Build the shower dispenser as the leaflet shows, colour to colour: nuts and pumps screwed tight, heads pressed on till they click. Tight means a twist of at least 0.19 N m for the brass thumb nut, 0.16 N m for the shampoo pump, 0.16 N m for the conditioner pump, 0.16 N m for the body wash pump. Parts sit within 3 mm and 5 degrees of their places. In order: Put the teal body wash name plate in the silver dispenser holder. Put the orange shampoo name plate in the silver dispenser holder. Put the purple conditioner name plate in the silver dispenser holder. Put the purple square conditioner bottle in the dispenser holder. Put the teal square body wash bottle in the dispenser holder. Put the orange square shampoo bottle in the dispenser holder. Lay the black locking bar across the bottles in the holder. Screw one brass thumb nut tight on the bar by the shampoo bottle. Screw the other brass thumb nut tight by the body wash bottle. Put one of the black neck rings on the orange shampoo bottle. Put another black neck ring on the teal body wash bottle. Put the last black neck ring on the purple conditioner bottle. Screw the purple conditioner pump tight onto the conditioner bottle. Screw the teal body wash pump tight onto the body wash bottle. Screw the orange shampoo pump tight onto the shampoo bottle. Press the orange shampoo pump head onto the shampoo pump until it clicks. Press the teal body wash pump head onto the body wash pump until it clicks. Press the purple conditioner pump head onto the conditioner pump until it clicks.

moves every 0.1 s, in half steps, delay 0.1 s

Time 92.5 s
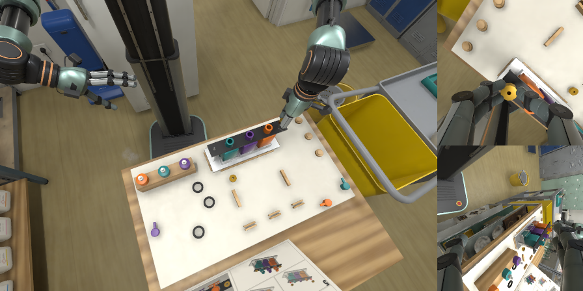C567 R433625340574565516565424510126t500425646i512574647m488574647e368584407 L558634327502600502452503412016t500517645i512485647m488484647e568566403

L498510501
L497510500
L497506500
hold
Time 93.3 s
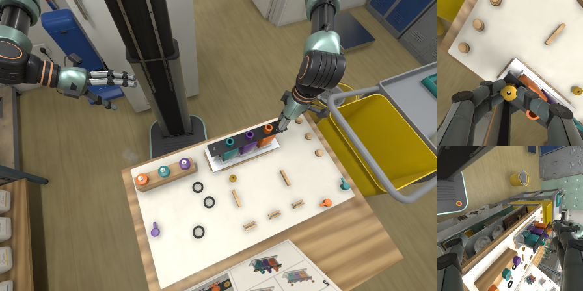C567 R433625340574565516565424510126t500425646i512574647m488574647e368584407 L558637327501600501433501426016t500517645i512485647m488484647e568566404

L496500501500610503500
L497498503498612501500
L497498503500614500500
L495500504500614500500
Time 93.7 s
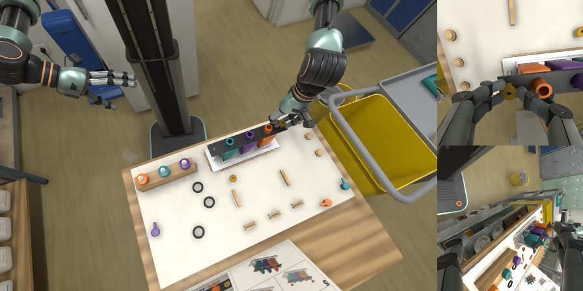C567 R433625340574565516565424510126t500425646i512574647m488574647e368584407 L557637327500600500400500498016t500518645i512485647m488484647e568565404

L495500504500612500500
L498498504500612500500
L498498504500612500500
L498500504500612500500
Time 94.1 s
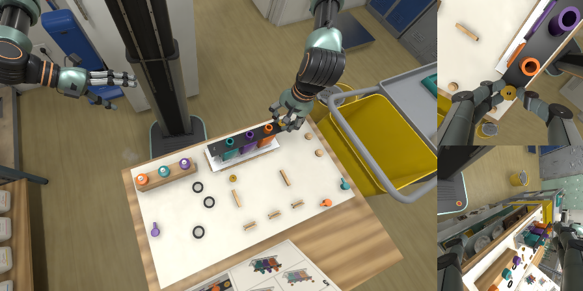C567 R433625340574565516565424510126t500425646i512574647m488574647e368584407 L557637327500600500424500565016t500517645i512485647m488484647e568564405

L498500504500610500500
L500498506500614500500
L501498504500612500500
L500500503502614499500
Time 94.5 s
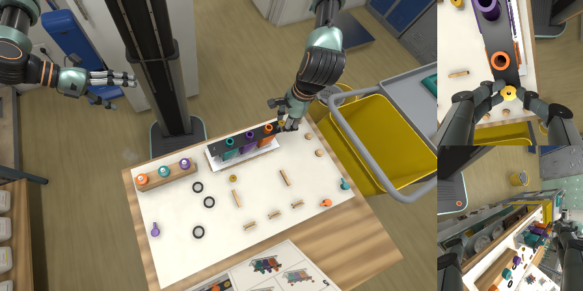C567 R433625340574565516565424510126t500425646i512574647m488574647e368584407 L557637328500600500507500600016t500517645i512485647m488483647e570562405

L500500503502614499500
L501498502500612500500
L501500502500610500500
L501500502500610500500
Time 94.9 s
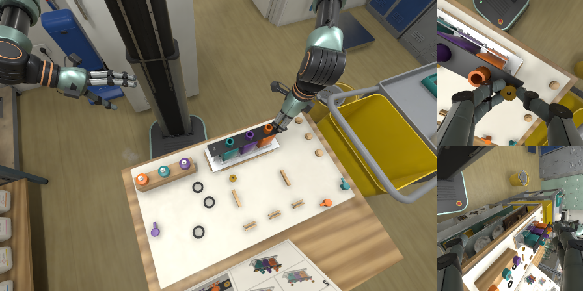C567 R433625340574565516565424510126t500425646i512574647m488574647e368584407 L558637328500600500579500561016t500517645i512485647m488483647e570562405

L501498502502610499500
L500500500502614499500
L500500500500612500500
L500498500500614500500
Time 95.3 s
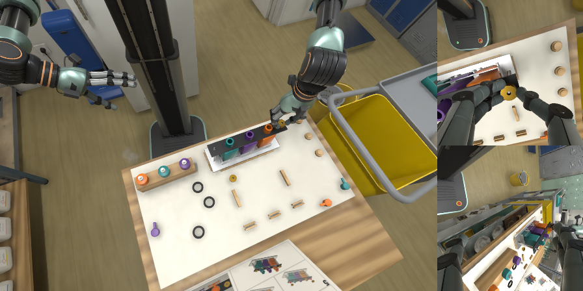C567 R433625340574565516565424510126t500425646i512574647m488574647e368584407 L558637327500600500599500484016t500517645i512485647m488484646e569563405

L500500500500614500500
L499500498500614500500
L499498498499610498500
L497500500499610498500
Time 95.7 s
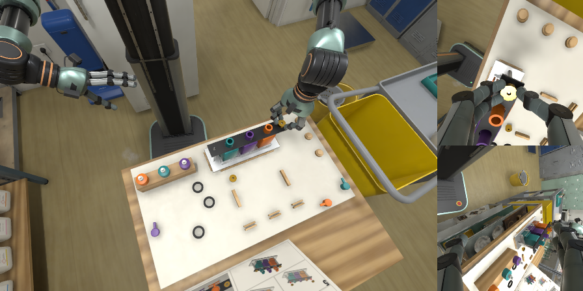C567 R433625340574565516565424510126t500425646i512574647m488574647e368584407 L558637327500600500562500422016t500517645i512485647m488484646e569564404

L497500500500604500500
L497500500500568500500
L498500501500524500500
hold
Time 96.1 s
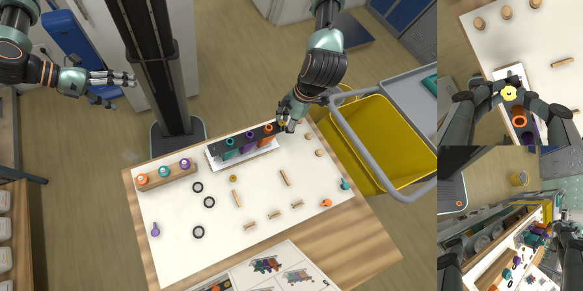C567 R433625340574565516565424510126t500425646i512574647m488574647e368584407 L558637327500600500497500400016t500517645i512485647m488484646e568565404

hold
Lt500491497i500507497m500508498
Lt500497499i500503499m500503499
Lt500501500i500499500m500499500
L498498501500492500500t500502500i500498500m500498500
L498496501500452500500t500503500i500496500m500496500
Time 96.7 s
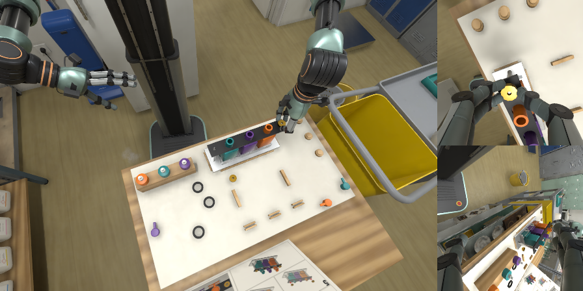C567 R433625340574565516565424510126t500425646i512574647m488574647e368584407 L558637327500600500498500400018t500519646i512484647m488483647e568564404

L497492500500412500500t500503500i500496500m500496500
L497492500500394500500
L498492501499388498500i500496500
L500494503499388498500
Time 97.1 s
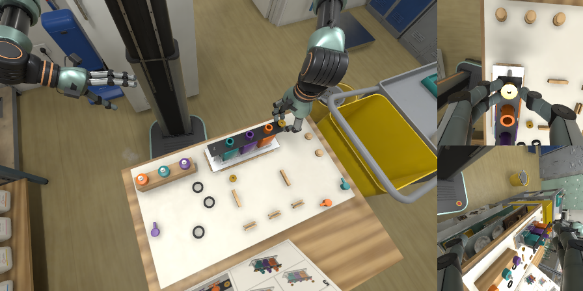C567 R433625340574565516565424510126t500425646i512574647m488574647e368584407 L558636327500600500549500413025t500522646i512481647m488479647e569563404

L500496503500386500500i500498500
L498498501500384500500
L498498501500380500500
L498498501500382500500
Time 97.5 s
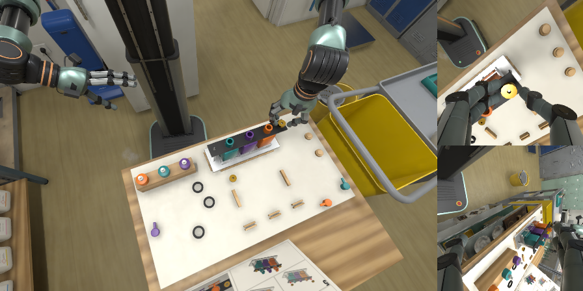C567 R433625340574565516565424510126t500425646i512574647m488574647e368584407 L558636327500600500599500490027t500522646i512478647m488478647e570562404

L498498501500382500500
L497498503500382500500
L497498503500382500500
L497498503500384500500
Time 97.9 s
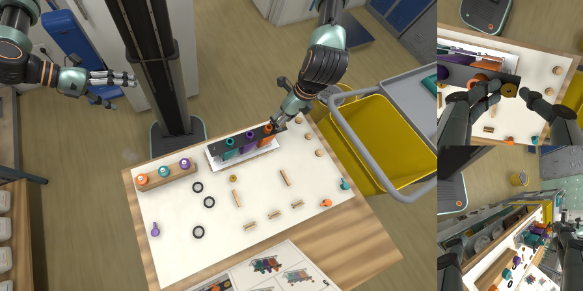C567 R433625340574565516565424510126t500425646i512574647m488574647e368584407 L558636328500600500579500562027t500522646i512478647m488478647e570561404

L496498501500382500500
L496498501500384500500
L497498500500380500500
L497500500500380500500
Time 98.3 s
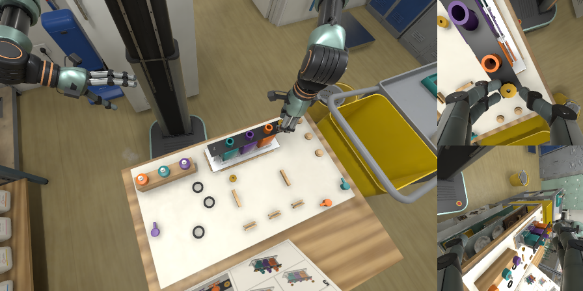C567 R433625340574565516565424510126t500425646i512574647m488574647e368584407 L558636328500600500493500600027t500522646i512478647m488478647e570562404

L497500500500384500500
L497498500500384500500
L496498498500384500500
L496498498500384500500
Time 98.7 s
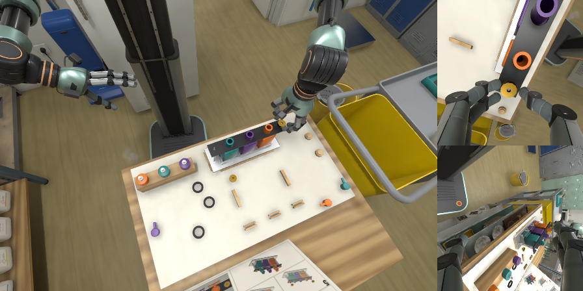C567 R433625340574565516565424510126t500425646i512574647m488574647e368584407 L557636328500600500419499558027t500522646i512478647m488478647e570562404

L497500500500384500500
L499502498500382500500
L499506498500384500500
L499504498502420499500
